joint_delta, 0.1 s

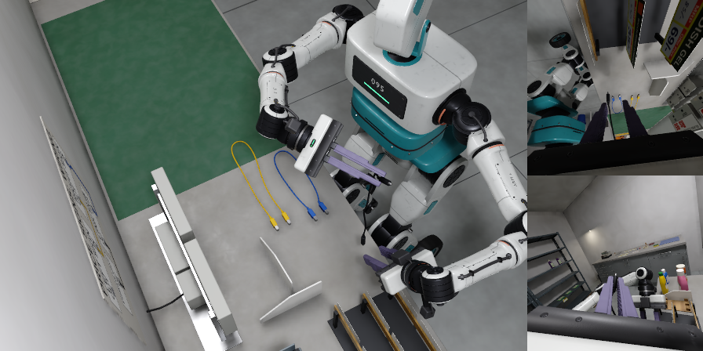R joints 105 -10 -66 43 -28 64 -27, 426 276 485, -36 93 -12, 83 25 -51, 11. L joints 73 70 -56 83 126 -99 -78, 438 322 183, -7 -69 -72, 99 -13 4, 36. Torso joints 305. Base. Camera 933 684 1522, -27 -46 -85, -79 60 -8

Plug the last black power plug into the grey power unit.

R500500500501500499500489 L476484491552476514473500 B500500500
